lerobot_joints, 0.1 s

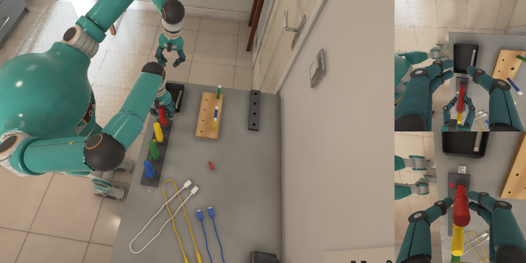R joints 144 37 -91 97 114 -79 79, 435 58 114, 0 0 -100, 99 14 0, 28, tips 0 -23 145, 12 22 146, -12 23 146. L joints 143 86 -88 110 -59 101 56, 434 249 195, -13 0 -99, 99 0 -13, 24, tips 0 21 145, 12 -20 146, -12 -20 147. Torso joints 330. Base. Camera 639 -433 948, -6 46 -89, 99 15 2
{"right_j1.pos": 143.9, "right_j2.pos": 36.8, "right_j3.pos": -91.1, "right_j4.pos": 97.2, "right_j5.pos": 114.3, "right_j6.pos": -79.4, "right_j7.pos": 78.7, "right_grip.pos": 22, "right_thumb_x.pos": 0.0, "right_thumb_y.pos": -22.9, "right_thumb_z.pos": 145.1, "right_index_x.pos": 11.5, "right_index_y.pos": 21.8, "right_index_z.pos": 146.2, "right_middle_x.pos": -11.5, "right_middle_y.pos": 22.7, "right_middle_z.pos": 146.5, "left_j1.pos": 142.6, "left_j2.pos": 85.8, "left_j3.pos": -88.3, "left_j4.pos": 109.9, "left_j5.pos": -58.6, "left_j6.pos": 100.7, "left_j7.pos": 55.7, "left_grip.pos": 19, "left_thumb_x.pos": 0.0, "left_thumb_y.pos": 21.1, "left_thumb_z.pos": 145.3, "left_index_x.pos": 11.5, "left_index_y.pos": -20.0, "left_index_z.pos": 146.4, "left_middle_x.pos": -11.5, "left_middle_y.pos": -20.4, "left_middle_z.pos": 146.7, "t1.pos": 329.8, "forward.pos": 0.0, "left.pos": 0.0, "turn_left.pos": 0.0}

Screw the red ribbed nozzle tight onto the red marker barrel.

{"right_j1.pos": 141.4, "right_j2.pos": 37.0, "right_j3.pos": -88.0, "right_j4.pos": 97.5, "right_j5.pos": 111.9, "right_j6.pos": -81.6, "right_j7.pos": 54.4, "right_grip.pos": 24, "right_thumb_x.pos": 0.0, "right_thumb_y.pos": -23.2, "right_thumb_z.pos": 145.0, "right_index_x.pos": 11.5, "right_index_y.pos": 23.0, "right_index_z.pos": 146.2, "right_middle_x.pos": -11.5, "right_middle_y.pos": 23.8, "right_middle_z.pos": 146.5, "left_j1.pos": 142.6, "left_j2.pos": 85.7, "left_j3.pos": -88.4, "left_j4.pos": 109.9, "left_j5.pos": -58.6, "left_j6.pos": 100.6, "left_j7.pos": 55.6, "left_grip.pos": 19, "left_thumb_x.pos": 0.0, "left_thumb_y.pos": 21.5, "left_thumb_z.pos": 145.8, "left_index_x.pos": 11.5, "left_index_y.pos": -19.4, "left_index_z.pos": 146.3, "left_middle_x.pos": -11.5, "left_middle_y.pos": -20.3, "left_middle_z.pos": 146.7, "t1.pos": 330.1, "forward.pos": 0.0, "left.pos": 0.1, "turn_left.pos": 0.0}
